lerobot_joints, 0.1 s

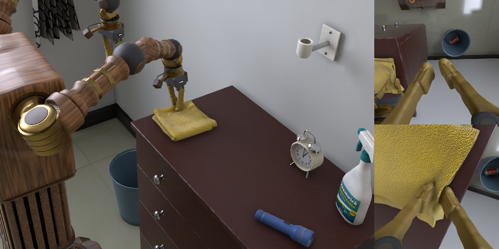R joints 107 -18 25 45 -33 -72 39, 572 -32 890, -1 -24 -97, 1 97 -24, 11. L joints 138 29 51 110 -54 -68 72, 418 144 1045, 0 -1 -100, -23 97 -1, 10. Torso joints 380. Camera -230 -1236 1943, 45 64 -62, 83 -56 3
{"right_j1.pos": 106.8, "right_j2.pos": -17.8, "right_j3.pos": 24.9, "right_j4.pos": 44.7, "right_j5.pos": -33.3, "right_j6.pos": -71.9, "right_j7.pos": 39.3, "right_grip.pos": 11, "left_j1.pos": 137.8, "left_j2.pos": 29.3, "left_j3.pos": 50.6, "left_j4.pos": 110.0, "left_j5.pos": -53.7, "left_j6.pos": -68.3, "left_j7.pos": 72.2, "left_grip.pos": 10, "t1.pos": 379.6}

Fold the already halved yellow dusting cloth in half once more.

{"right_j1.pos": 107.4, "right_j2.pos": -17.4, "right_j3.pos": 24.8, "right_j4.pos": 45.8, "right_j5.pos": -33.4, "right_j6.pos": -71.2, "right_j7.pos": 39.6, "right_grip.pos": 7, "left_j1.pos": 137.8, "left_j2.pos": 29.2, "left_j3.pos": 50.6, "left_j4.pos": 110.0, "left_j5.pos": -53.8, "left_j6.pos": -68.3, "left_j7.pos": 72.2, "left_grip.pos": 10, "t1.pos": 379.5}
